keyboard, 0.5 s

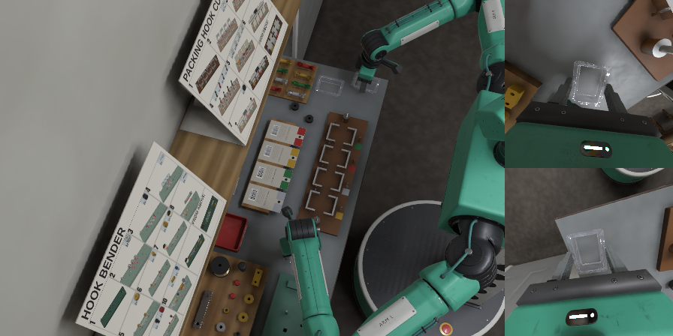R 317 1741 1109, 0 100 0, -38 0 -93, 63. L 66 1741 503, 0 100 0, 97 0 23, 63. Base. Camera 1755, -4 91 41, 100 4 0

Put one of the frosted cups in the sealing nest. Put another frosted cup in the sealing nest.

R> a26 r52 s57 q1 x2 L> d6 r47 w13 e12 x2
